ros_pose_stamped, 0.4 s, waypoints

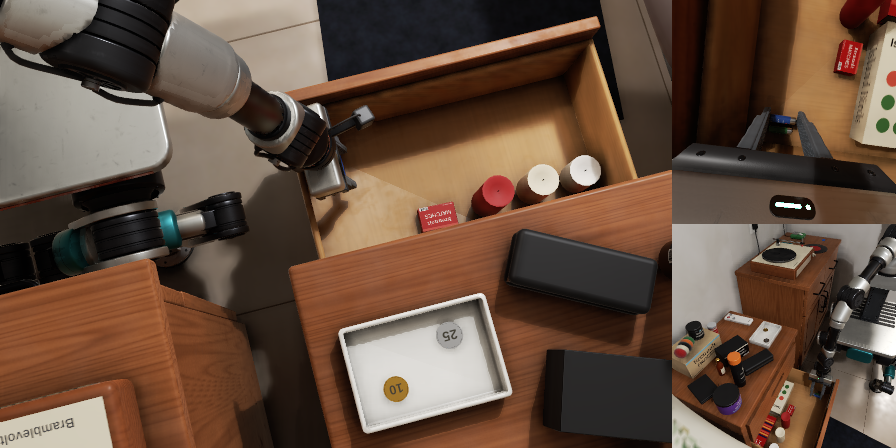R 498 -173 156, 26 -1 -96, 1 -100 1, 49. Camera 412 -449 1376, 4 15 -99, 97 -25 0
pose: {position: {x: 0.4981, y: -0.1727, z: 0.1556}, orientation: {x: 0.991, y: 0.004, z: 0.132, w: 0.004}}
gripper: {position: 0.0490}

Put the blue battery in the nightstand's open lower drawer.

pose: {position: {x: 0.4982, y: -0.1728, z: 0.1561}, orientation: {x: 0.991, y: 0.003, z: 0.132, w: 0.004}}
gripper: {position: 0.0600}
